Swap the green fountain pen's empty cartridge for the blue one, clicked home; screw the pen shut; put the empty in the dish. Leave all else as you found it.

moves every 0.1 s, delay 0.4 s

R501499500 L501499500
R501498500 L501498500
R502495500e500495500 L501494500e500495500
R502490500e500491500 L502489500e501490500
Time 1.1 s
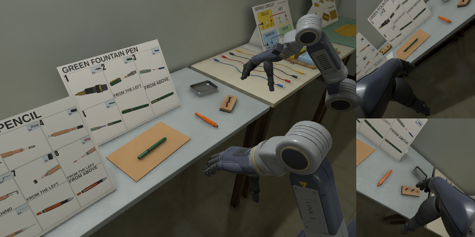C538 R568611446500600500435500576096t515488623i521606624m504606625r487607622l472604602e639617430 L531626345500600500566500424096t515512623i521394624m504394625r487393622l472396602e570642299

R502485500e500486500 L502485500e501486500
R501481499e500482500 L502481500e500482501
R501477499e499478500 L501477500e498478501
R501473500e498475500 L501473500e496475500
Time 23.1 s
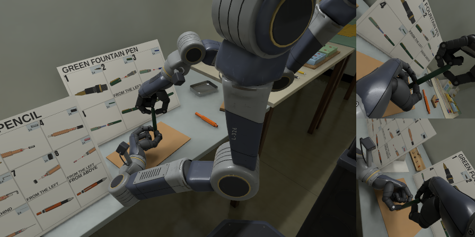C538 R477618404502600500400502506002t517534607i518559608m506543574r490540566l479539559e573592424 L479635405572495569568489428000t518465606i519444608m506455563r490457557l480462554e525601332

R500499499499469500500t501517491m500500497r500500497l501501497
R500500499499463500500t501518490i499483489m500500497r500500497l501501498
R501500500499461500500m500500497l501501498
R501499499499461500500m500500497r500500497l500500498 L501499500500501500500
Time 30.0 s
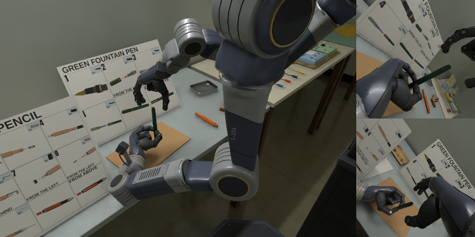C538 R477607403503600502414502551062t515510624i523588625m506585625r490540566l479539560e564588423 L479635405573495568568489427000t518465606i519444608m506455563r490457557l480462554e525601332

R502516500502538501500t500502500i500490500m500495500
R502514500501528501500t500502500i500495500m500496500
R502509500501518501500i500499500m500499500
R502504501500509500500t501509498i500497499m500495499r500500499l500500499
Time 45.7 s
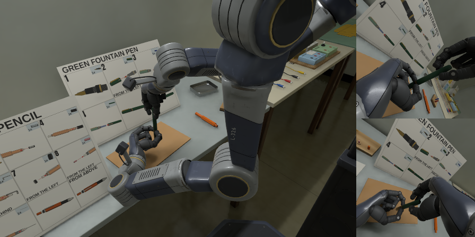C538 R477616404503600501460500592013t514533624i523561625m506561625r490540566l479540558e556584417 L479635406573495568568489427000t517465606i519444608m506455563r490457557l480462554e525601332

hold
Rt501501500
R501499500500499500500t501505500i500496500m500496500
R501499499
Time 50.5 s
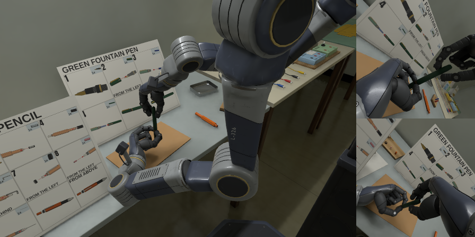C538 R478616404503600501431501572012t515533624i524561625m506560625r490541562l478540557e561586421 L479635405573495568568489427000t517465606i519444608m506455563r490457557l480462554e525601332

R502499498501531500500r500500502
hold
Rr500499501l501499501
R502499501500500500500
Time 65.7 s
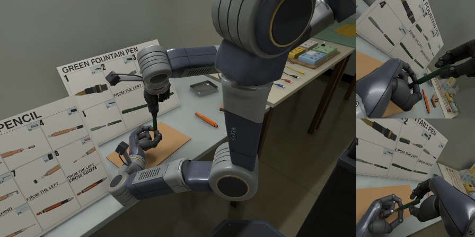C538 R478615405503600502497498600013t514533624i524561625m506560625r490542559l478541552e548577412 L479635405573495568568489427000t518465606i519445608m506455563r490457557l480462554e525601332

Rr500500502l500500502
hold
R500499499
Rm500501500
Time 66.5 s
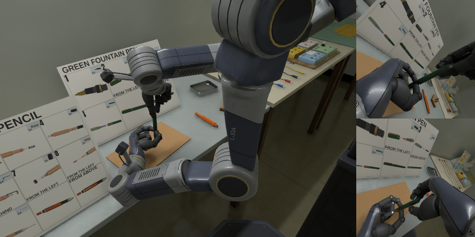C538 R478615404504600502507498600013t515533625i524561625m506561625r490540566l478539559e545573408 L479635405573495568568489427000t518465606i519445608m506455563r490457557l480462554e525601332

R502501501i500496500m500496500
R502500501500495500500t500499500i499500500m500495500
R501500501499476500500t500502499i500499500m500499500e513512520
R502501501498456499500t500507498i499497499m500499499
R503501500498446499500t501512496i499495498m500499498r500500497l501501498
R503500500498445499500t501513496i499494498m500497498
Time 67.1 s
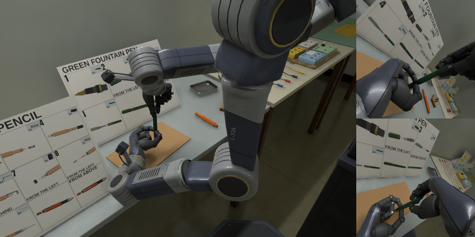C538 R478615405504600502506498600006t515536625i524558626m506557625r490540566l478539559e546575409 L479635405573495568568489427000t518465606i519445608m506455563r490457557l480462554e525601332

R502500499498445499500r500500497l501500497e535516533
R501500499498444499500t500510497i499493498r500500497l500500498
R502500500498444499500m500496499r500500497l500500498
R502500500498445499500r500500497l500500498
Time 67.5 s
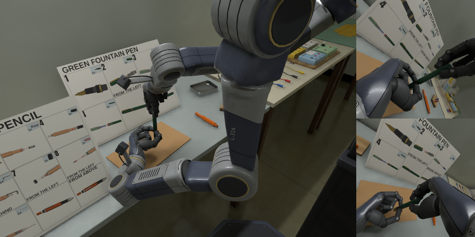C538 R478615405504600502453500588005t515538624i524558625m506556625r490540565l479539559e555582420 L479635406573495568568489427000t518465606i519445608m506455563r490457557l480462554e525601332

R501500500497446499500e509492526
R501500501497447499500r500501497l500501498
R501500502497448499500
R500500501497447498500
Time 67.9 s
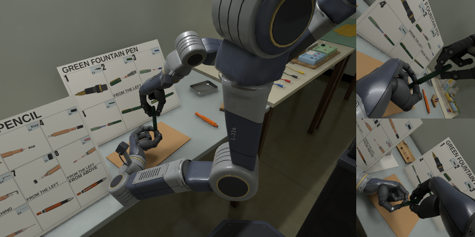C538 R478615405504600503401504514003t515539624i524558625m506556624r490540561l479540555e570587434 L479635405573495568568489427000t517465606i519444608m506455563r490457557l480462554e525601332

R500500501498446498500r500501498l500501498
R500500500498445498500
R501500500497447498500
R501500500497450498500t501511496m500498499r499501499
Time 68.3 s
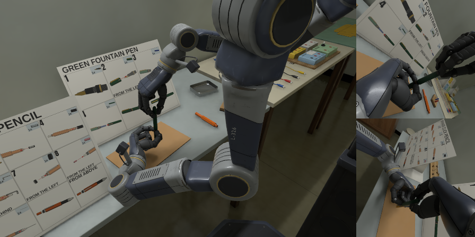C538 R478615405503600503421505439003t515538624i524558625m506555625r490541558l479541553e566579443 L479635406573495568568489427000t517465606i519444608m506455563r490457557l480462554e525601332

R501498499498462499500
R501497498499482500500
R502497500
R502496501
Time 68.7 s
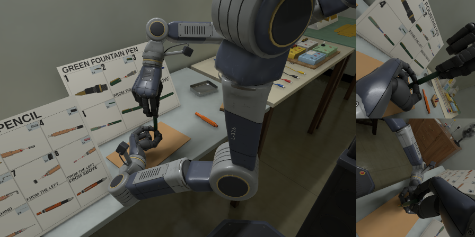C538 R478616405504600503480504402003t515538624i524558625m506555624r490541556l478542551e553568442 L479635406573495568568489427000t517465606i519444608m506455563r490457557l480462554e525601332

hold
hold
hold
R502499500
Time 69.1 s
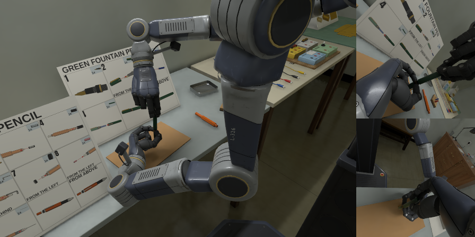C538 R478615404503600502514501401003t515539624i524558626m506556625r490542556l478542551e544561436 L479635405573494568568489427000t517465606i519445608m506455563r490457557l480462554e525601332

hold
hold
hold
hold
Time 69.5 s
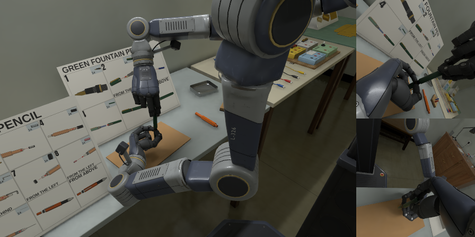C538 R478614405503600502514502401003t515539624i524558626m506556625r490542556l478542551e544561436 L479635406573495568568489427000t517465606i519445608m506455563r490457557l480462554e525601332

hold
R502499500t501509497i498492497r500501500
hold
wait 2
R501492501500507500500
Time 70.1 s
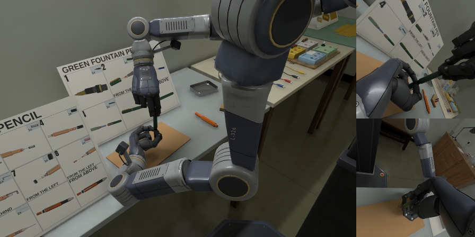C538 R478614405503600502514502401003t515539624i524558626m506556625r490542556l478542551e544561436 L479635406573495568568489427000t517465606i519445608m506455563r490457557l480462554e525601332

R501483501500515500500
R500477503500522501500e517507519
R499476505500527501500
R494481509500530501500
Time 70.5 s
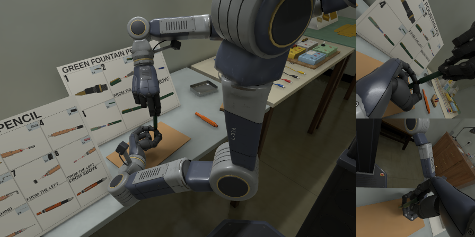C538 R478614405503600502514502401003t515539624i524558625m506556624r490543556l478542551e544561436 L479635406573495568568489427000t518465606i519445608m506455563r490457557l480462554e525601332

R489489514500533501500
R485498518500534501500
R482505521500534501500
R481514522501534502500e511509504
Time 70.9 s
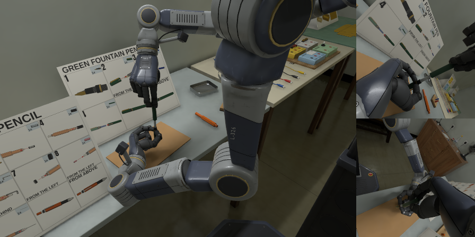C538 R477606406503600501483502401003t515539624i524558625m506556625r490543556l478542551e551564443 L479635406573495568568489427000t518465606i519445608m506455563r490457557l480462554e525601332

R483523521501533502500
R488535514500528501500
R494545508500522501500
R499548503501516501500
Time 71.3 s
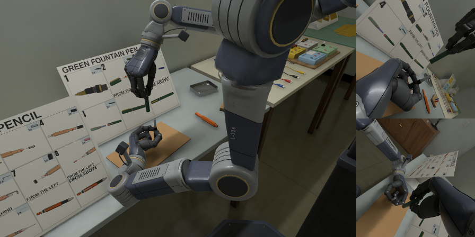C538 R470604414502600500438502422003t515539624i524558625m506556625r490543556l478542551e557569446 L479635406573495568568489427000t518465606i519445608m506455563r490457557l480462554e525601332

R502546501501513501500
R502538500501510501500
R502529500501507501500
R501518499500505500500
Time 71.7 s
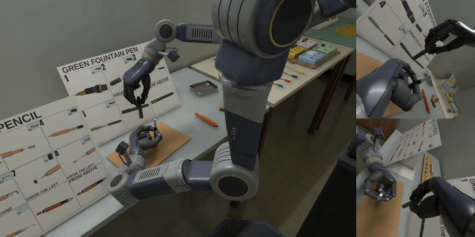C538 R464621421501600499410501457003t515539624i524558625m506556625r490543556l478542551e563577443 L479635406573495568568489427000t518465606i519445608m506455563r490457557l480462554e525601332

R501510499500503500500
R501504499
hold
hold
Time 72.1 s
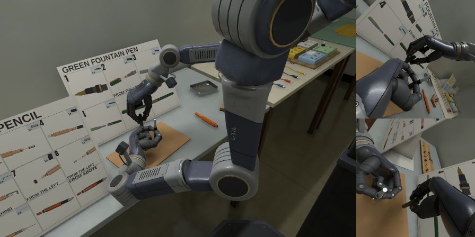C538 R464635421500600500405500469003t515539624i524558625m506556625r490543556l478542551e565581440 L479635406573495568568489427000t518465606i519445608m506455563r490457557l480462554e525601332

Rt503510497i498492497
R502502501500500501500
R502504501499500502500
R502505501
R502505501499500501500
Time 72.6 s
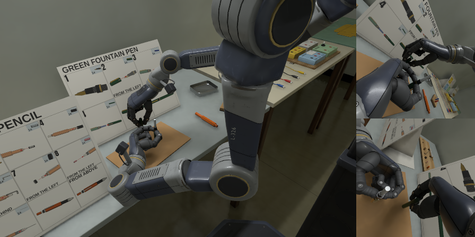C538 R464638421500600500404500472003t515539624i524558625m506556625r490543556l478542551e566582439 L479635406573495568568489427000t518465606i519445608m506455563r490457557l480462554e525601332

R502505501
R501505501
R501505500
R501499500
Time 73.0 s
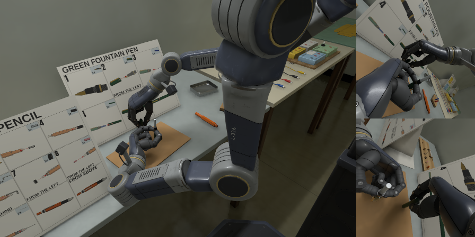C538 R464640421499600499404498472003t516538624i524558625m506556624r490543556l478542551e567582438 L479635406573495568568489427000t518465606i519445608m506455563r490457557l480462554e525601332

hold
hold
hold
R502499499
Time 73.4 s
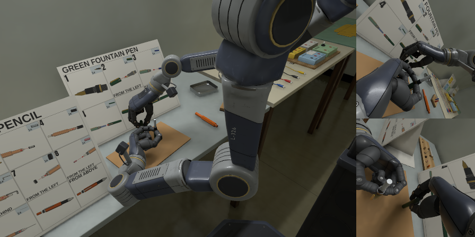C538 R464642422498600499404498472003t516538624i524558625m506556624r490543556l478542551e567583438 L479635406573495568568489427000t518465606i519445608m506455563r490457557l480462554e525601332

hold
Rt501509497m500499499
Rt500504499i499497499m500499500
Rt500499500i500501500m500501500
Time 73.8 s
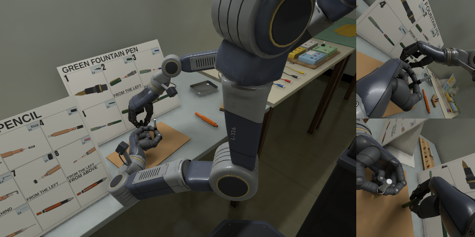C538 R464642422498600499404498472003t516538624i524558625m506556624r490543556l478542551e567583438 L479635406573495568568489427000t518465606i519445608m506455563r490457557l480462554e525601332

Rt500498500i500502500m500502500
Rt500497500i500503500m500503500
R501500499t500496500i500504500m500504500
Rt500491500i500509500m500510501r500498502l500499502
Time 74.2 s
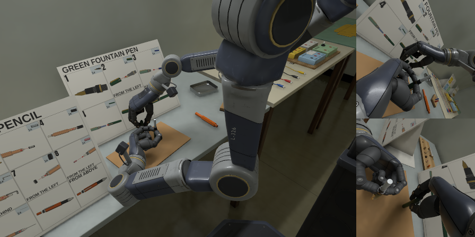C538 R464642422498600499404498472004t515538624i524558625m506556625r490543556l478542551e567583438 L479635406573495568568489427000t518465606i519445608m506455563r490457557l480462554e525601332

Ri500506500m500508501r500497504l500499503
R501499500t500494500r500498506
Rt500497500m500502500l501499505
Rl501499504
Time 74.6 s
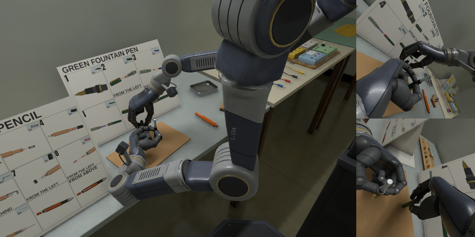C538 R464642422498600499404498472012t515534624i524562625m506560624r490543556l478542551e567583438 L479635406573495568568489427000t518465606i519445608m506455563r490457557l480462554e525601332

R501492500r500500502l500500503
R502481501r500500502l500500502
R502470501r500500502
R502462500r500500502
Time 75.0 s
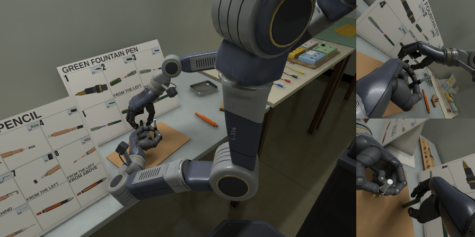C538 R464642422498600499404498472025t515527624i524567625m506567625r490540562l478540556e567583438 L479635406573495568568489427000t518465606i519445608m506455563r490457557l480462554e525601332

R505458496499500500500r500500502
R510458490499500499500l501499501
R517471480498500498500
R523487471497500498500e510507498
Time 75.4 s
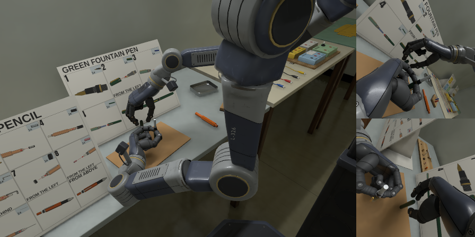C538 R464632422498600499404498472026t515527624i524567625m506567625r490540564l478540559e567582440 L479635406573495568568489427000t518465606i519445608m506455563r490457557l480462554e525601332

R523497471e512509496
R520500476498500498500
R514502483
R508502490
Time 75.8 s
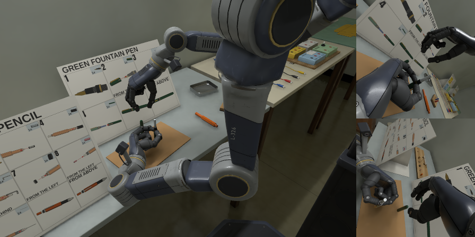C538 R468618417499600497404498472026t515527624i524567625m506567625r490540566l479539560e569582442 L479635406573495568568489427000t518465606i519445608m506455563r490457557l480462554e525601332

R504501495
hold
hold
hold
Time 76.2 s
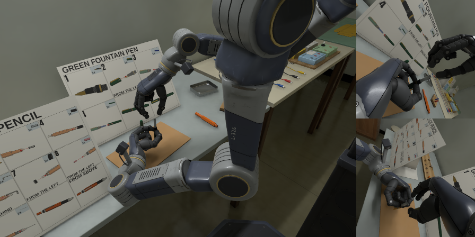C538 R476618407501600494404499472026t515527624i524567625m506567625r490540566l479539560e573585439 L479635405573495568568489427000t518465606i519445608m506455563r490457557l480462554e525601332

Rt500498501i500503501m500499499
Rt500488502i498514502m499489492
Rt500475501i496526501m499481475
Rt500467499i493529499m500478457
Rt500472497i493525496m502488461
Rm501498478
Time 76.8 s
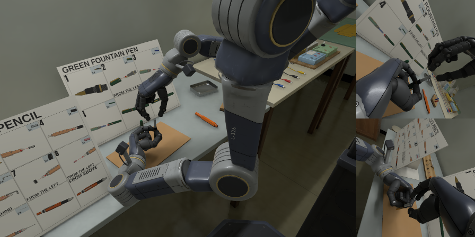C538 R477618406501600494404500472027t515525625i524569626m506566625r490540566l479539560e573586439 L479635406573495568568489427000t518465606i519445608m506455563r490457557l480462554e525601332

Rm500499491
Rm500499496
Rm500499497
Rt500508501i499496501
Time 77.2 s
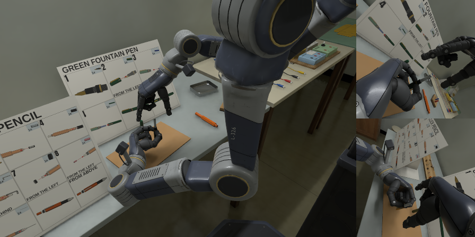C538 R477618406501600494404500472063t515494625i518600626m507543584r490540566l479539560e573586439 L479635406573495568568489427000t518465606i519445608m506455563r490457557l480462554e525601332

R501503499t500515501i499488501
R501507499499500500500t500515499i500488500
R501510498t500512495i500492499
R501509499t500511488i500492489
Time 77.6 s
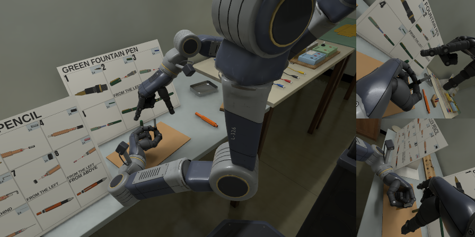C538 R477618406501600494404500472070t515488623i516603625m506543575r490540566l479539560e573586439 L479635406573495568568489427000t518465606i519445608m506455563r490457557l480462554e525601332

R501509499t501511484i501488482
R501509499t501510487i501489484
R501510499500500501500t501512493i501491491
R501510500t501510497i501490498
